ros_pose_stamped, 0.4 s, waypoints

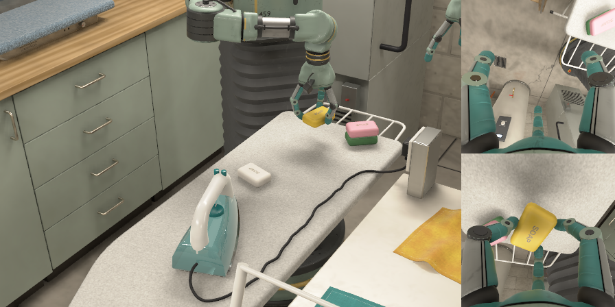R 481 14 966, 0 0 -100, -87 -49 0, 62, tips 0 -44 147, 31 19 146, -32 19 146. L 542 364 1122, 0 0 -100, 0 -100 0, 142, tips 0 82 147, 71 -41 147, -71 -41 147. Camera 1985 -434 1799, -85 12 -52, 17 99 -4
right_pose: {position: {x: 0.4810, y: 0.0137, z: 0.9657}, orientation: {x: 0.863, y: -0.505, z: 0.000, w: 0.002}}
right_gripper: {position: 0.0622}
right_thumb: {thumb_x: 0.0000, thumb_y: -0.0437, thumb_z: 0.1469}
right_index: {index_x: 0.0311, index_y: 0.0191, index_z: 0.1460}
right_middle: {middle_x: -0.0315, middle_y: 0.0194, middle_z: 0.1463}
left_pose: {position: {x: 0.5423, y: 0.3640, z: 1.1224}, orientation: {x: 1.000, y: 0.001, z: -0.001, w: 0.000}}
left_gripper: {position: 0.1421}
left_thumb: {thumb_x: 0.0000, thumb_y: 0.0820, thumb_z: 0.1466}
left_index: {index_x: 0.0711, index_y: -0.0411, index_z: 0.1465}
left_middle: {middle_x: -0.0711, middle_y: -0.0411, middle_z: 0.1465}

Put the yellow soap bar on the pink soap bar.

right_pose: {position: {x: 0.4927, y: 0.0987, z: 0.9815}, orientation: {x: 0.760, y: -0.650, z: -0.001, w: 0.000}}
right_gripper: {position: 0.0473}
right_thumb: {thumb_x: 0.0000, thumb_y: -0.0315, thumb_z: 0.1447}
right_index: {index_x: 0.0292, index_y: 0.0121, index_z: 0.1450}
right_middle: {middle_x: -0.0259, middle_y: 0.0088, middle_z: 0.1442}
left_pose: {position: {x: 0.5421, y: 0.3636, z: 1.1226}, orientation: {x: 1.000, y: 0.000, z: -0.001, w: 0.000}}
